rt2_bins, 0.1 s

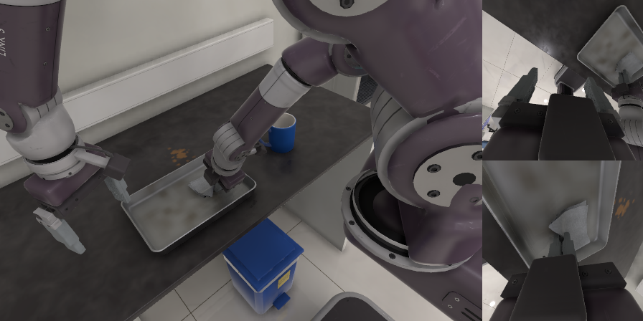R 484 168 36, 43 -1 -90, 90 0 43, 7. L 402 441 226, 0 0 -100, 42 -91 0, 94. Camera 11 433 609, 59 -43 -68, -64 -76 -7

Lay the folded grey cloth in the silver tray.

0 124 128 126 128 128 128 236 128 128 128 128 128 128 0
